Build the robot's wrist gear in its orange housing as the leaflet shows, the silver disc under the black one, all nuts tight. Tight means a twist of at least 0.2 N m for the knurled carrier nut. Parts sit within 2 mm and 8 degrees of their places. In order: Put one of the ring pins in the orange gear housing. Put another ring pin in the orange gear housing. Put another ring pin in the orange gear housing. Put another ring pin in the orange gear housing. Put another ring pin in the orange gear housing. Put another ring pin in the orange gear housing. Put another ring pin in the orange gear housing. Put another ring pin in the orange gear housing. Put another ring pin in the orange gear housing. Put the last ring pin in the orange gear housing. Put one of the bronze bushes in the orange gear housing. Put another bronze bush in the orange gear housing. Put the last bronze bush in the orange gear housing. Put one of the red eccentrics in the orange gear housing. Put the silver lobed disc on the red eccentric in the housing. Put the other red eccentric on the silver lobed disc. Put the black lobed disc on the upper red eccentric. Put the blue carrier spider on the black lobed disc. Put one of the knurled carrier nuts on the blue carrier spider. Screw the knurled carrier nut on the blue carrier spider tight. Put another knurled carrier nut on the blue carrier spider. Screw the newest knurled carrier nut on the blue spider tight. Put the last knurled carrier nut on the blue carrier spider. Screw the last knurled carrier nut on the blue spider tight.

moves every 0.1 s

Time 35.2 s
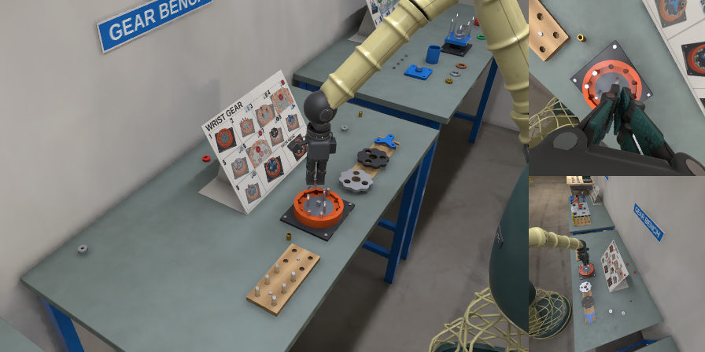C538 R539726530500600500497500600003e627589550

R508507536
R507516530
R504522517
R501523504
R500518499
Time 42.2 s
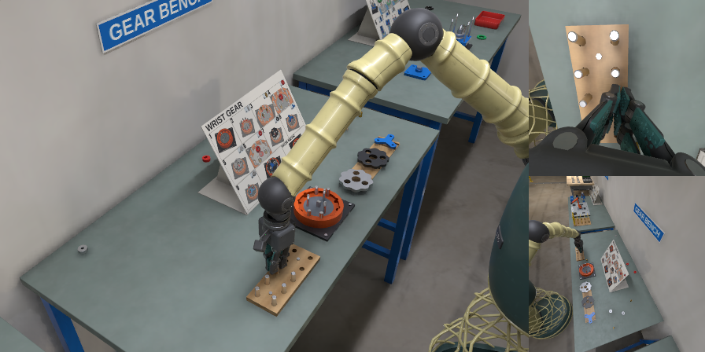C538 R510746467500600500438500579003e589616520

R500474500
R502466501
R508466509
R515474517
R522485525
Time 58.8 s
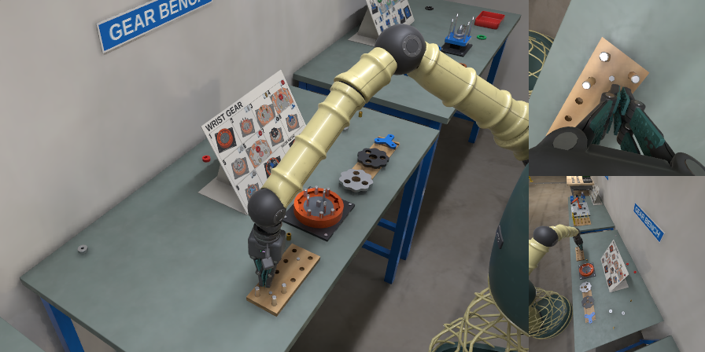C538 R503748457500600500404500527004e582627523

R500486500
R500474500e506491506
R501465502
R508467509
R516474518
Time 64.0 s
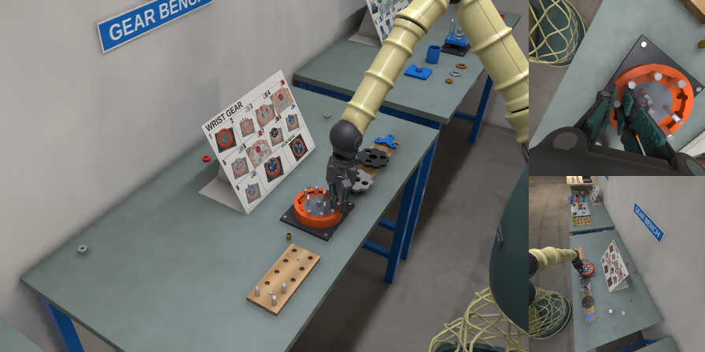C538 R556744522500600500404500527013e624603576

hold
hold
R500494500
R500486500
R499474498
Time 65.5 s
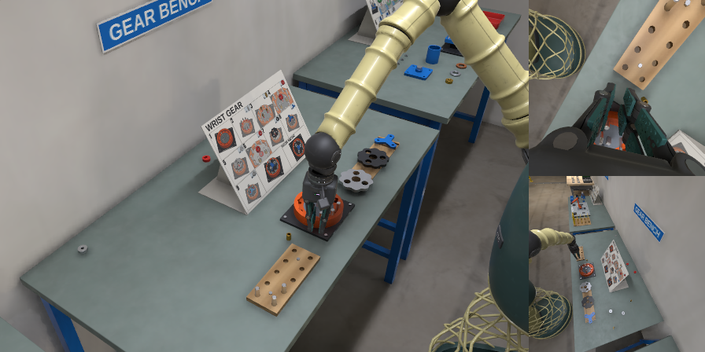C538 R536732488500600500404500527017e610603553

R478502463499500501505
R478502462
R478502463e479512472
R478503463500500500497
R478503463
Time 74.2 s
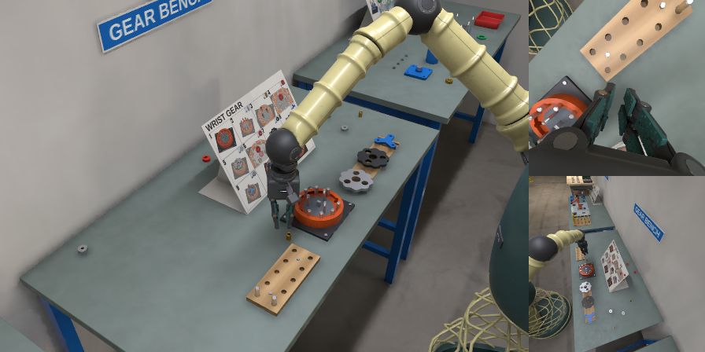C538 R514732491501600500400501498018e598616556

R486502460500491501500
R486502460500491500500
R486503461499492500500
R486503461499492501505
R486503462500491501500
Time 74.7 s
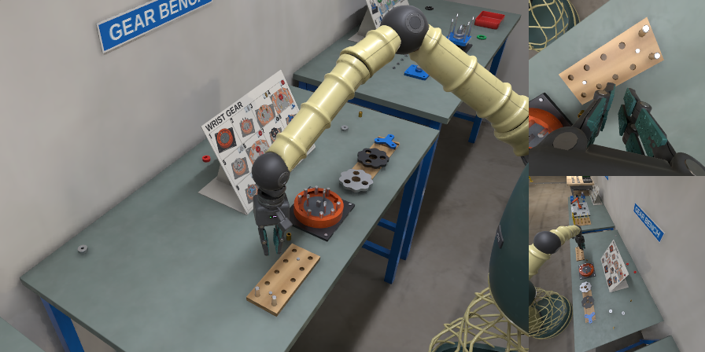C538 R506734469500600500402500482022e588623542

R485501461500491501500e484515473
R485502460500492500497
R485504462500492500500
R488513467499493501500
R491522475499494501500
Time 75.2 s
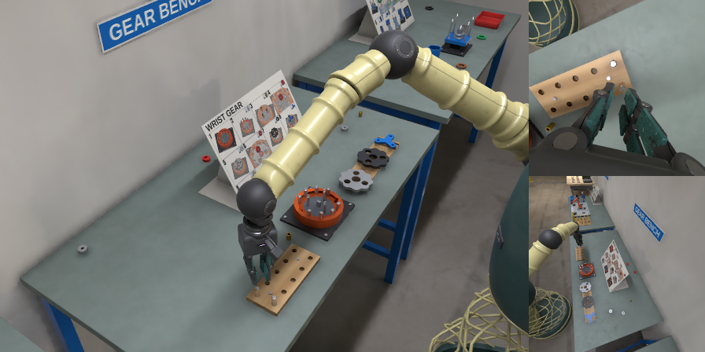C538 R498738450500600500405500467020e579631527

R495527487
R498525496e492514497
R501518500
R501510501
R500505500
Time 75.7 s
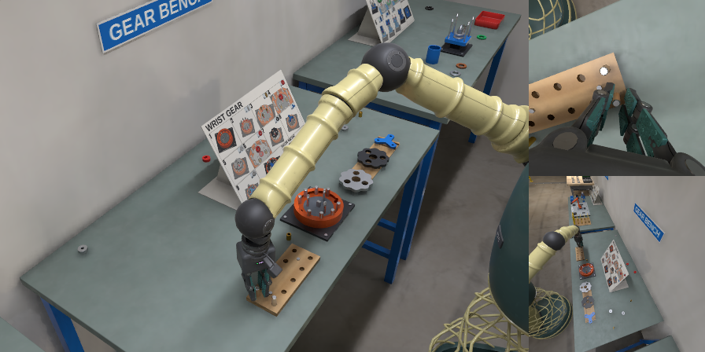C538 R497748448500600500406500466020e575638523

R500502500
hold
R500499501500500500480
hold
R500500499
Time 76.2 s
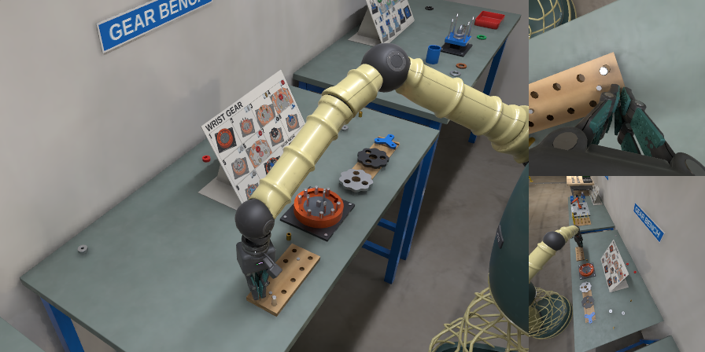C538 R497748448500600500406500466005e575638523

hold
hold
R500500500
hold
hold
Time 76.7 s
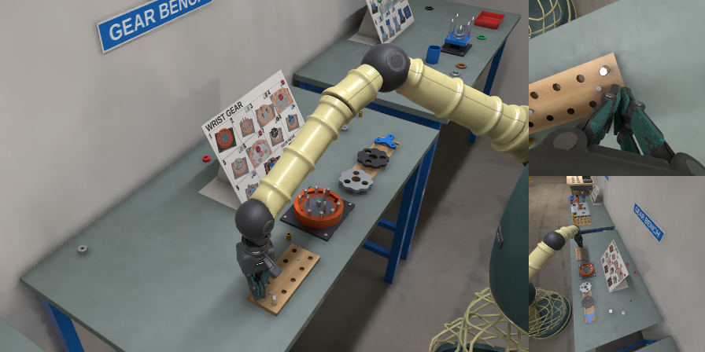C538 R497748448500600500406500466004e575638523

R500494500
R500486500
R500473500
R501463501
R505460507e512480511
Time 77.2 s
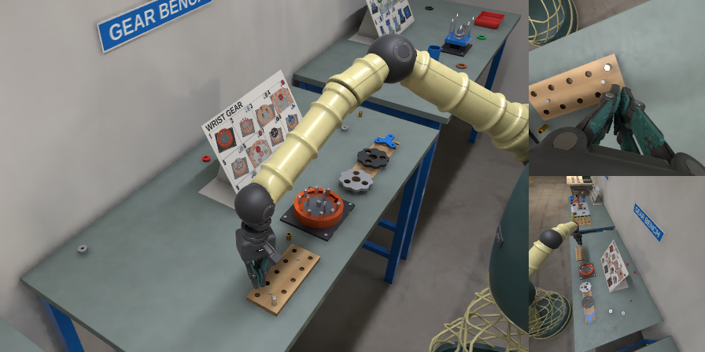C538 R497735448500600499406500466003e578633524

R510465515
R517478526
R523492533
R525499536e517486535
R525499537
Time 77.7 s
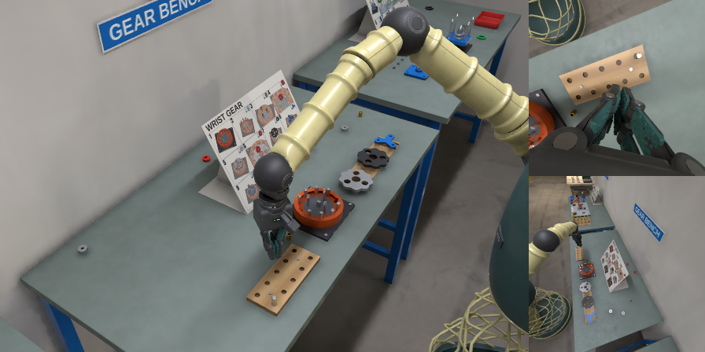C538 R508728464499600499406499466003e587622539

R526499537
R526498537e520488534
R527499537
R526499537
R526499537e523492532
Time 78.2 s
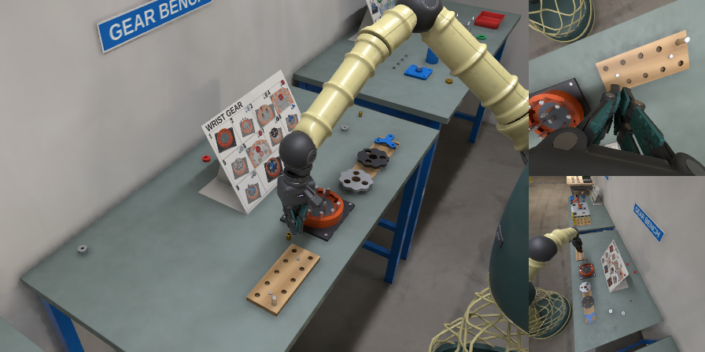C538 R523727484499600499406499466003e599615557

R526498536
R526498536
R526498536e525495531
R526498536
R526499537
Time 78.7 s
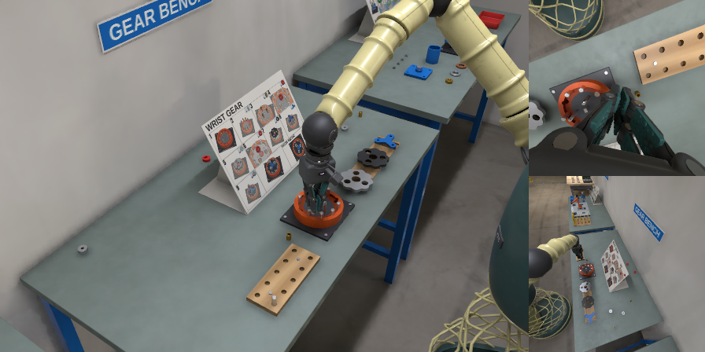C538 R537726504499600499406499466003e614612575

R526498537
R525498536e529500531
R525498536
R525500537
R523505534e527505526
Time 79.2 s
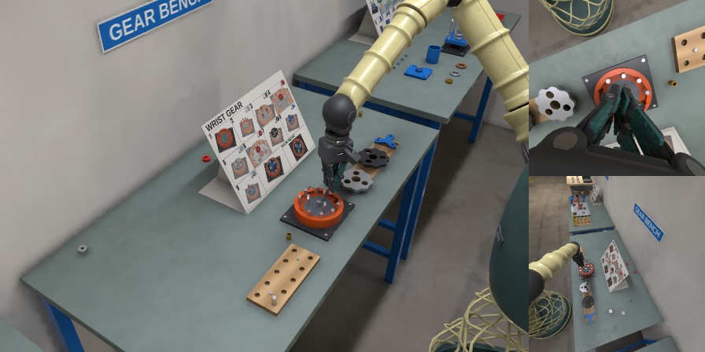C538 R551726524499600499406499466003e631611592

R521512529
R512521518
R504525507
R500520500
R500512499
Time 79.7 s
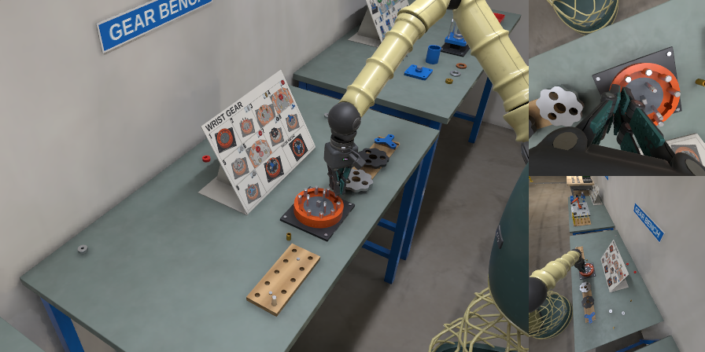C538 R556737531500600500406500466003e634615597

R500505500e497504501
hold
hold
hold
hold
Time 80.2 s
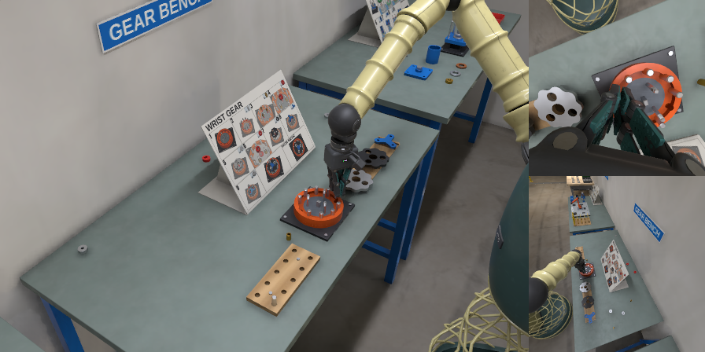C538 R556737531500600500406500466003e633616598

hold
R500501499
R501502499
R501504499
R500505499
R500505499
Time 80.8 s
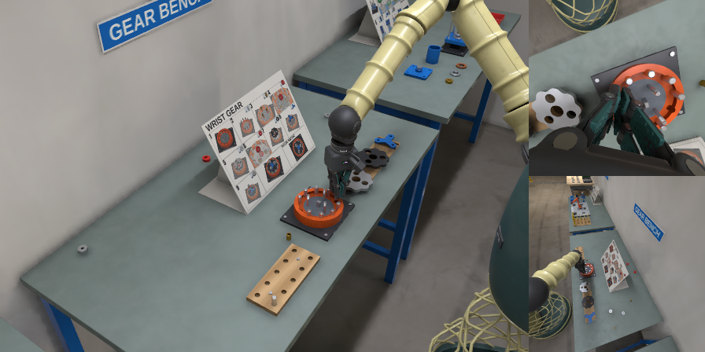C538 R556739531500600500406500466003e632616597

R500504500
R500504500
R500505500
R500506499
R500506499
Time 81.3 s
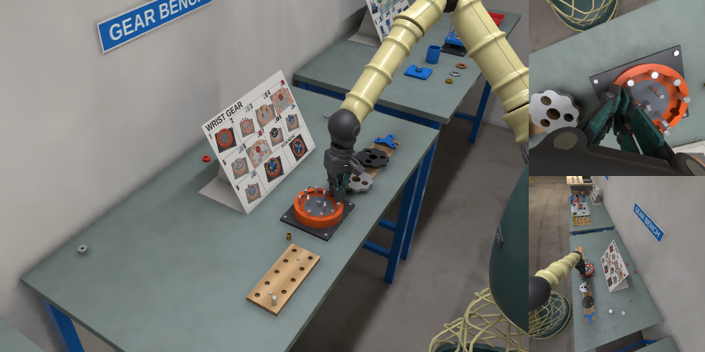C538 R556742531500600500406500466003e631617597

R500505499
R500505499
R500504499
hold
hold
R500500499
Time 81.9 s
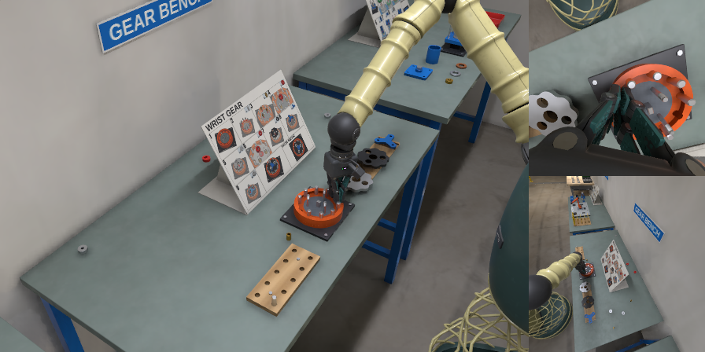C538 R556744531500600500406500466003e629617596

hold
hold
hold
R500500499500500500500
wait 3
R500500499500500500514
R500500499500500500507
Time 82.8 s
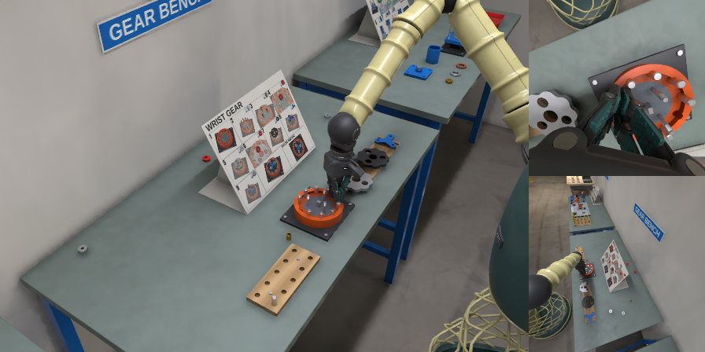C538 R556744531500600500406500466004e629617596

hold
R501500500
hold
hold
hold
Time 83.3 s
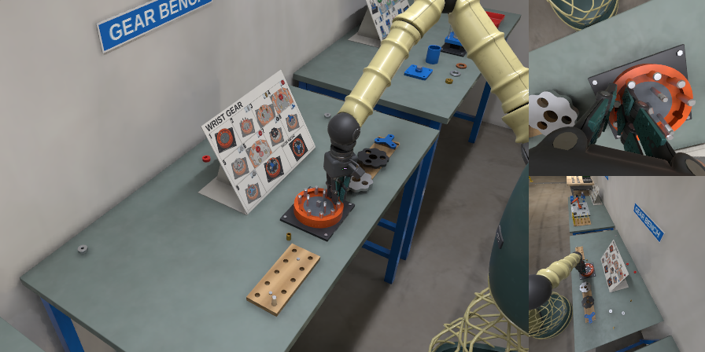C538 R556744531500600500406500466013e629617596

R500495499
R500488499
R500475498
R498467495
R492474482e499492492
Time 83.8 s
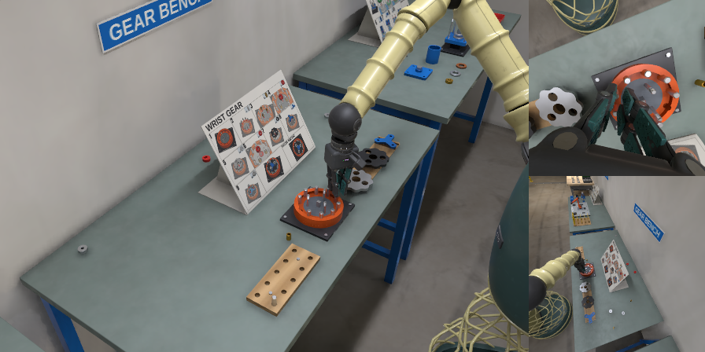C538 R556734530500600500406500466013e634613596

R484488470500500500505
R479497463
R479500461
R480501460499500500497
R479502461e471503472
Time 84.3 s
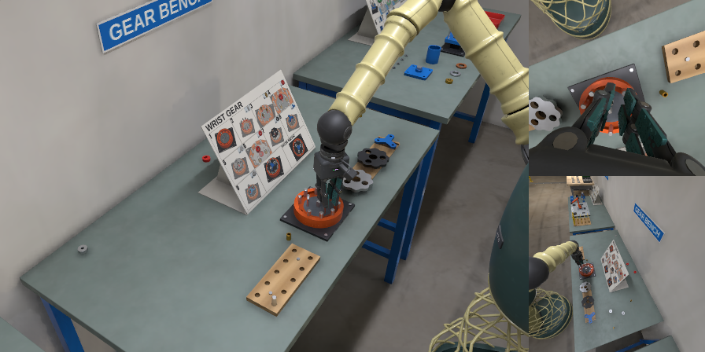C538 R546731511500600500406500466016e620611581

R478502461
R479502461
R481501461e475504470
R480501461
R479502462
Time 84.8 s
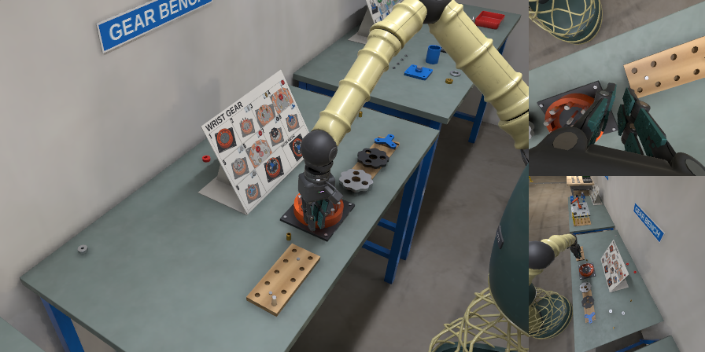C538 R534732490501600500406500466015e605613564

R479502462500500501503e477507470
R480502461
R480502462
R480502461
R480502460e481512469
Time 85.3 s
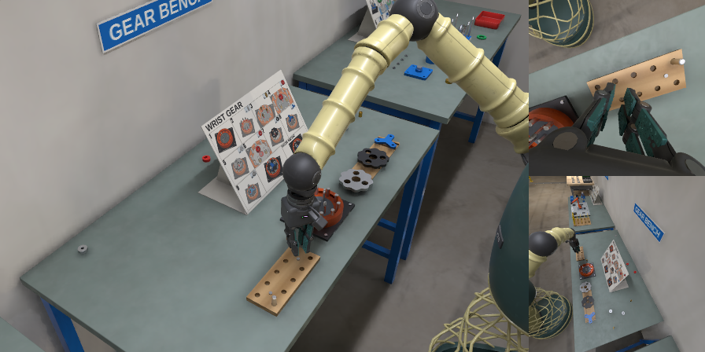C538 R522733469500600500406500466018e593617546

R480502460
R480502462500500500506
R480501461
R480503462
R483512468499500501496
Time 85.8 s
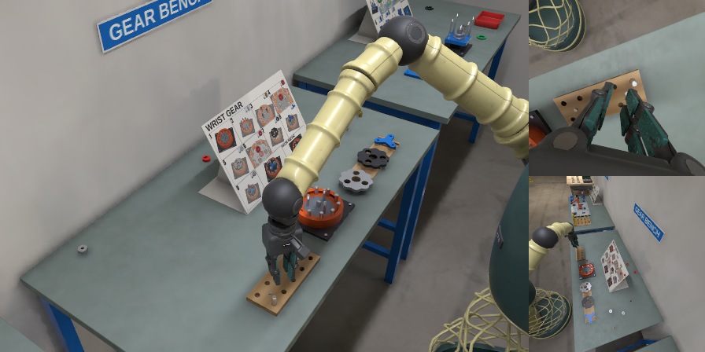C538 R511734447501600500406501466024e583625527

R487522475499500501497e485521479
R492526486
R498526496
R500518501
R501511502
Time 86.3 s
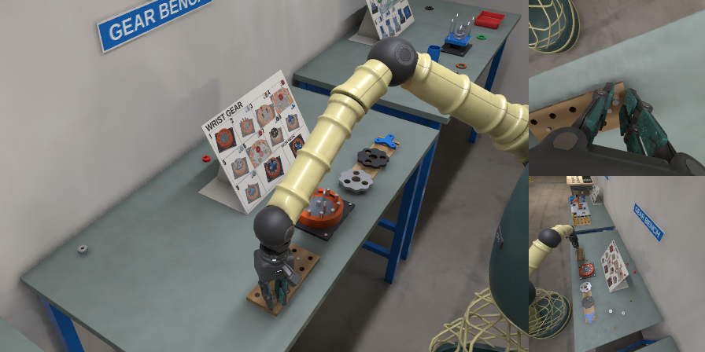C538 R508747440500600500406500466021e578633521

R500505501
hold
hold
R501500500500500500479
hold
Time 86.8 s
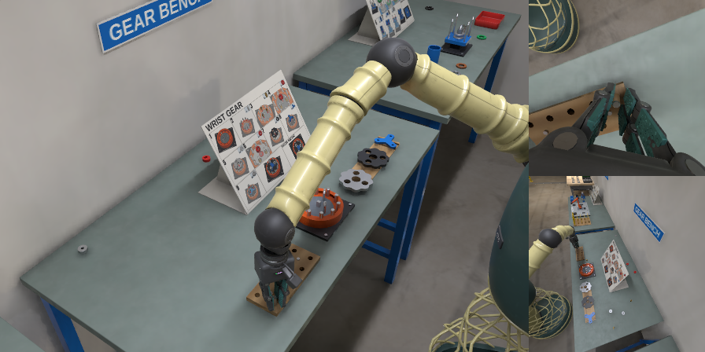C538 R508748441500600499406500466009e577634521

R500500500
hold
hold
hold
R500494500
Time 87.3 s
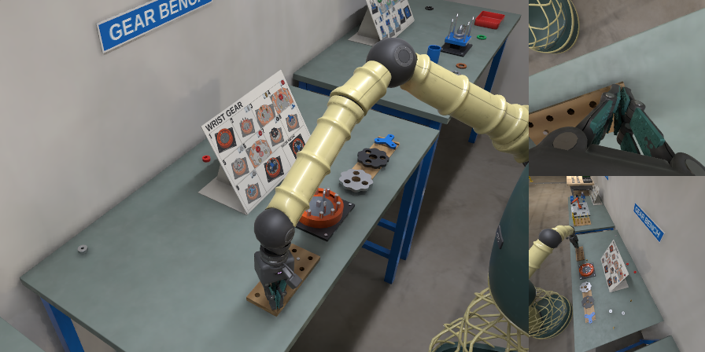C538 R508748441500600500406500466004e577634521

R500486500
R500474500
R500466501e508486506
R503467512
R506474524
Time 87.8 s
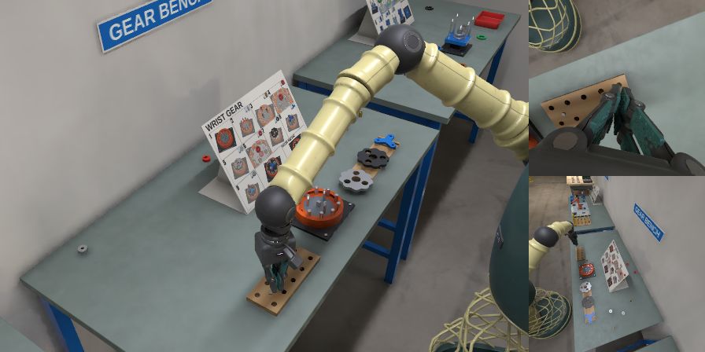C538 R508733444500600499406499466003e582627524

R509485533
R511494539e512490533
R512500540
R511500541
R511498541e514494532
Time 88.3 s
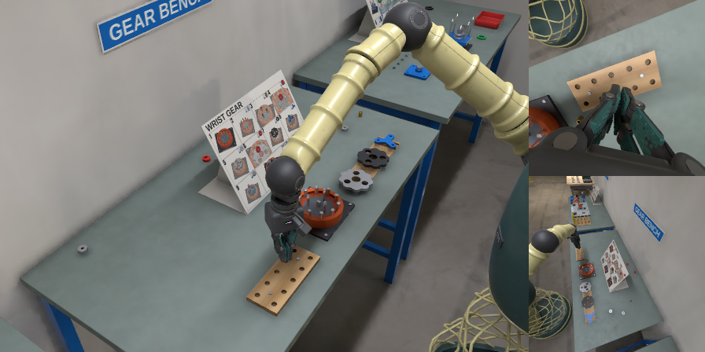C538 R514731465500600499406499466003e589621541

R511498541
R510499541
R510499541e515496532
R511498541
R511499541
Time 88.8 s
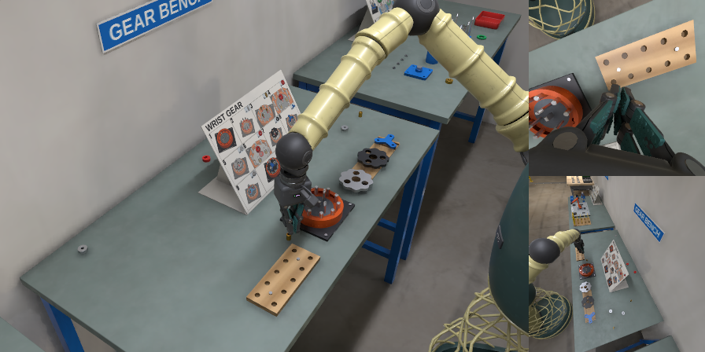C538 R520730488500600499406499466003e598618559

R511499541e518499531
R511499541
R511499542
R511499541
R510500540e519503529
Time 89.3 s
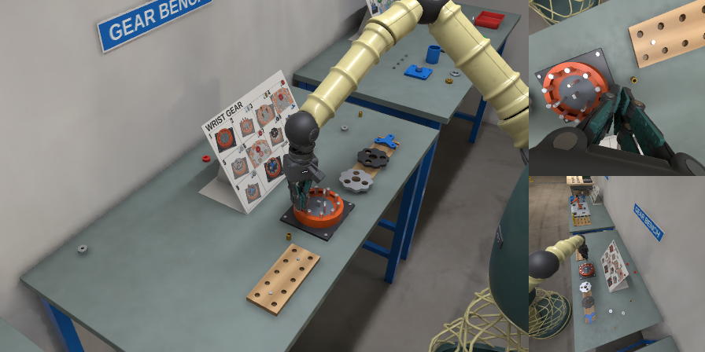C538 R526730511500600499406499466003e609617576

R509504537
R506512526
R504518514
R501517504
R500511500
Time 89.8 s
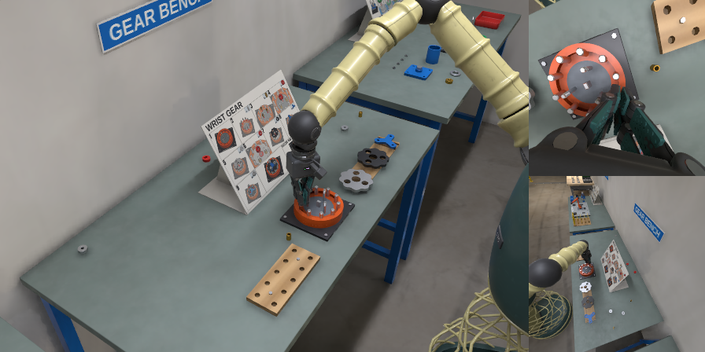C538 R529737521500600499406500466003e613620584

hold
hold
R500500499
hold
hold
R500501500
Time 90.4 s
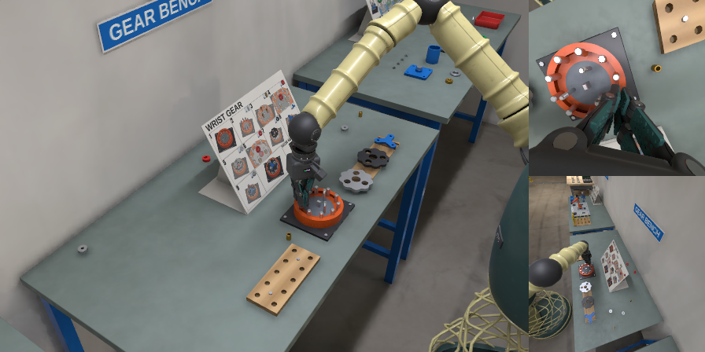C538 R529738521500600499406500466003e612621584

R500502500
R500504500
R500505500
R500505500
R500505499
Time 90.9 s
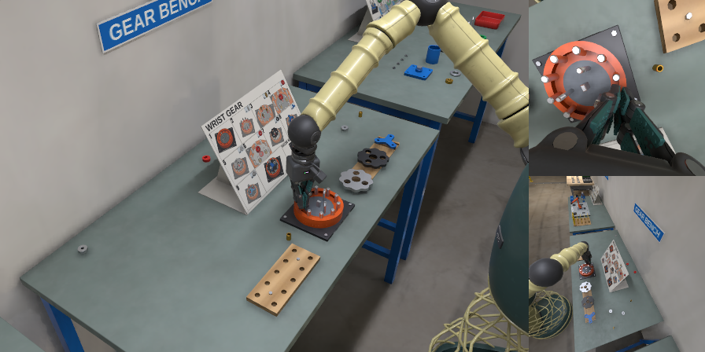C538 R529740521500600499406500466003e611621584

R500505499e497504501
R500505499
R500506500
R500506499
R500504499
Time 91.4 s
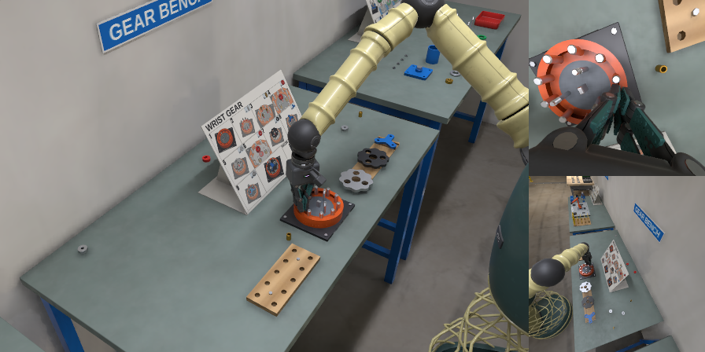C538 R529743521500600500406500466003e610623584

R500503499
R500502499
hold
hold
R500500500500500500514
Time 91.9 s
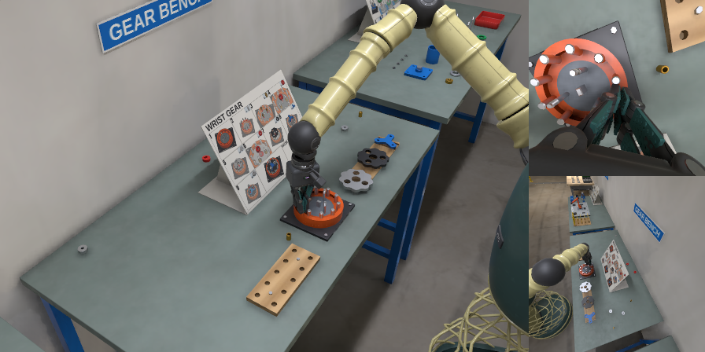C538 R529744521500600500406500466003e609623584

R500500500500500500507
hold
hold
hold
hold
R500494499
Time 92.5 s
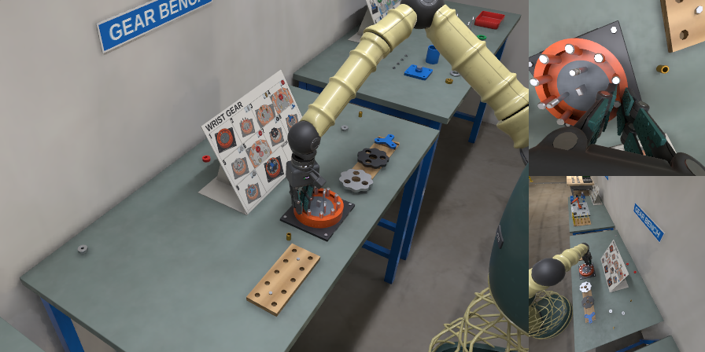C538 R529744521500600500406500466013e609623584

R499487498500500500505
R498477495
R495472489500501500500e505491495
R490482477500503500500
R485496467500504500503
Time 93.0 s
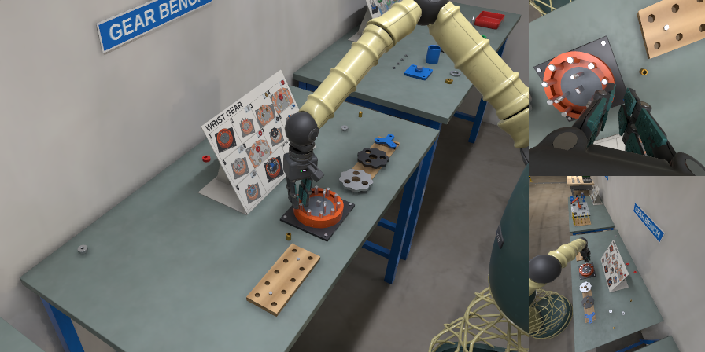C538 R525734514500600499405500468021e610619580

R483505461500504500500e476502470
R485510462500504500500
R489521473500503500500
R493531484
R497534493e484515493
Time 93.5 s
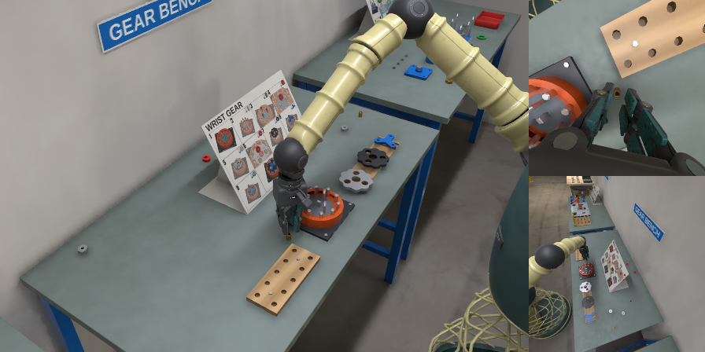C538 R519745499501600500404500473021e597623566

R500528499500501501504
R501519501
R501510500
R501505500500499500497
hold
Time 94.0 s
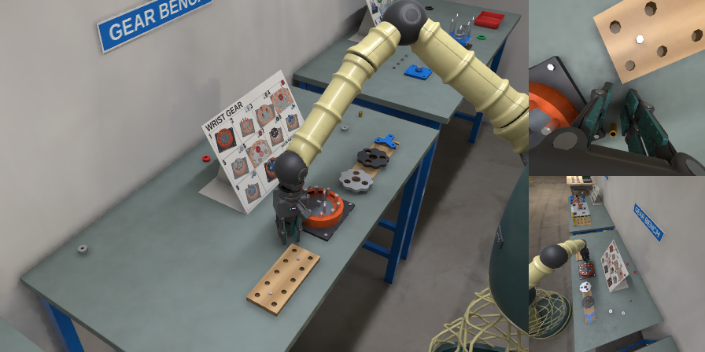C538 R519753499500600500404500473022e594627564

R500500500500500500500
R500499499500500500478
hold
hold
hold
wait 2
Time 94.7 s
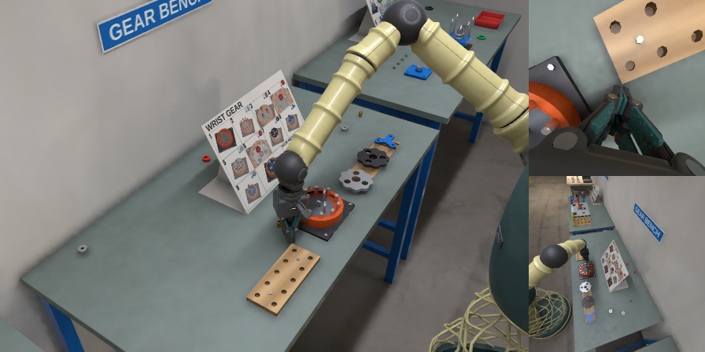C538 R519752499500600500404500473000e594627564

R500494500500500500514
R500488501500501500510
R499482502500505500500e507493504
R498479504500509500500
R496484507500512500504
